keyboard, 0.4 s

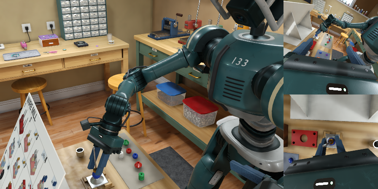R -144 569 632, -33 87 -35, -72 0 69, 29. L 147 384 387, -53 17 83, 82 -17 55, 110. Base. Camera 630, 0 44 90, 100 0 0

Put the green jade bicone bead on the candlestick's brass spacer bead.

R> d5 r4 w6 x1
